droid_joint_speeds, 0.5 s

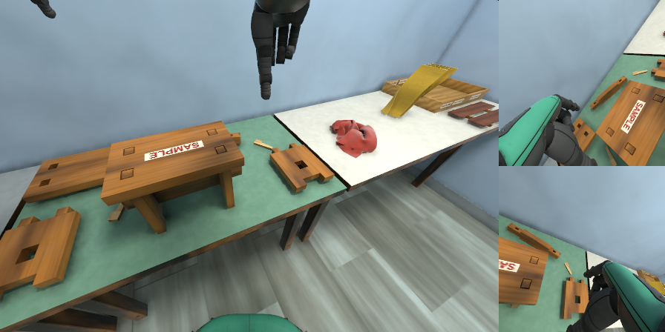R joints 114 29 -72 104 -104 102 -109, 463 -26 1221, 0 0 -100, 100 0 0, 71, tips 15 -12 123, 16 104 124, 6 44 78, -10 40 75, -21 37 74. L joints 108 61 -45 104 83 -115 36, 417 300 1315, 0 1 -100, -100 0 0, 72, tips 15 12 123, 15 -106 124, 6 -43 75, -10 -40 66, -21 -39 60. Torso joints 274. Base. Head 0 39. Camera 126 0 1331, 71 0 -70, 0 -100 0

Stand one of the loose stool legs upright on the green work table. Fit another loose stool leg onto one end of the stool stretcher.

[-0.01, 0.01, -0.01, 0.02, -0.01, -0.01, 0.01, 0.41, 0.001, 0.022, 0.002, 0.000, -0.026, 0.002, 0.000, 0.000, 0.000, 0.000, 0.000, -0.003, 0.002, 0.002, -0.006, 0.00, 0.00, 0.00, 0.00, 0.00, 0.00, 0.00, 0.40, 0.000, -0.022, 0.002, 0.000, 0.023, 0.001, 0.000, 0.000, 0.000, 0.000, 0.000, 0.000, 0.000, 0.000, 0.000, 0.000, 0.000, 0.000, 0.000, 0.00, 0.00]
